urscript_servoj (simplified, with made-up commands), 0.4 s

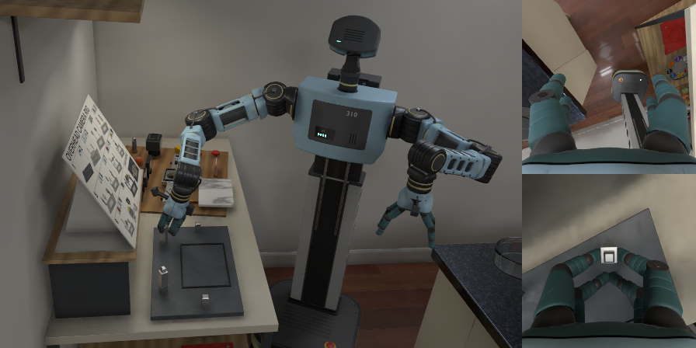R joints 49 57 -56 85 -124 93 20, 498 -424 78, -1 -26 -97, -100 -3 2, 13, tips 19 -15 130, 19 15 130, -19 5 127, -19 -5 127. L joints 87 49 -71 89 -92 107 -51, 517 265 284, 0 0 -100, 0 -100 0, 112, tips 19 66 131, 19 -66 131, -19 -66 131, -19 66 131. Torso joints 731. Base. Camera 1672 181 978, -86 -24 -46, -31 95 9
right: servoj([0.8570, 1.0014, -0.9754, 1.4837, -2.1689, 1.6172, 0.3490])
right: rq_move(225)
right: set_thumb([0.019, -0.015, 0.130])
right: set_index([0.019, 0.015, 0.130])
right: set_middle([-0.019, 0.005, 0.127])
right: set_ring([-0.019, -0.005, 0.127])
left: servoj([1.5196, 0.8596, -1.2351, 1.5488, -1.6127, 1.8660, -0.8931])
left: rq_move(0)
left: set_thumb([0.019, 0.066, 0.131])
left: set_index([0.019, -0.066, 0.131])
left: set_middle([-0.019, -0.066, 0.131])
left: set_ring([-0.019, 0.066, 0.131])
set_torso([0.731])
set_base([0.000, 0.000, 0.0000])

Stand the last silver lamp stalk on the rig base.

right: servoj([0.8563, 1.0005, -0.9763, 1.4835, -2.1694, 1.6151, 0.3495])
right: rq_move(194)
right: set_thumb([0.019, -0.024, 0.130])
right: set_index([0.019, 0.024, 0.131])
right: set_middle([-0.019, 0.016, 0.128])
right: set_ring([-0.019, -0.016, 0.128])
left: servoj([1.5197, 0.8592, -1.2352, 1.5480, -1.6128, 1.8661, -0.8936])
set_base([0.000, 0.000, 0.0001])
